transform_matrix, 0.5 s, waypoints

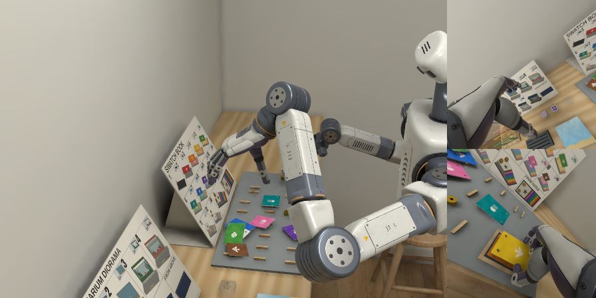R 423 -450 46, -2 -8 -100, 100 -2 -2, 33, tips 16 14 110, 16 79 111, 7 45 62, -10 43 56, -22 42 51. L 519 247 413, 0 0 -100, -100 0 0, 96, tips 15 12 123, 21 -106 124, 4 -106 125, -13 -107 122, -28 -104 102. Base. Camera 329 1364 1015, 18 -89 -42, -98 -19 -2
right matrix: 0.022 0.999 -0.025 0.423 0.997 -0.024 -0.078 -0.450 -0.079 -0.023 -0.997 0.046; gripper: 0.033; thumb: 0.016 0.014 0.110; index: 0.016 0.079 0.111; middle: 0.007 0.045 0.062; ring: -0.010 0.043 0.056; little: -0.022 0.042 0.051
left matrix: 0.001 -1.000 0.001 0.519 -1.000 -0.001 0.000 0.247 0.000 -0.001 -1.000 0.413; gripper: 0.096; thumb: 0.015 0.012 0.123; index: 0.021 -0.106 0.124; middle: 0.004 -0.106 0.125; ring: -0.013 -0.107 0.122; little: -0.028 -0.104 0.102
base: 0.000 0.000 0.000

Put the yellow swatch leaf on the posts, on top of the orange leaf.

right matrix: 0.023 0.999 -0.025 0.424 0.997 -0.025 -0.078 -0.451 -0.079 -0.023 -0.997 0.042; gripper: 0.017; thumb: 0.016 0.021 0.109; index: 0.016 0.073 0.109; little: -0.021 0.042 0.052
